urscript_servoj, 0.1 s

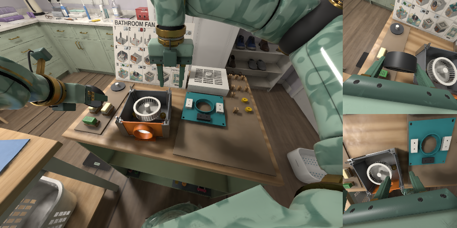R joints 119 30 -86 99 -117 124 47, 495 -115 1039, -1 0 -100, -34 -94 1, 50. L joints 91 50 -68 126 87 -95 81, 551 153 995, 62 -24 -75, -36 -93 0, 77. Torso joints 233. Base. Head -17 50. Camera 190 -22 1262, 61 -19 -77, -29 -96 0
servoj([2.0785, 0.5202, -1.5032, 1.7215, -2.0456, 2.1666, 0.8264]) # right
rq_move(139) # right
servoj([1.5869, 0.8726, -1.1832, 2.1985, 1.5220, -1.6570, 1.4174]) # left
rq_move(77) # left
set_torso([0.233])
set_base([0.000, 0.000, 0.0000])
set_head([-0.2955, 0.8737])

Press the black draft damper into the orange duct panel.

servoj([2.0753, 0.5169, -1.5070, 1.7110, -2.0471, 2.1632, 0.8200]) # right
servoj([1.5826, 0.8692, -1.1839, 2.1889, 1.5166, -1.6518, 1.4093]) # left
rq_move(100) # left
set_base([-0.038, 0.000, 0.0000])
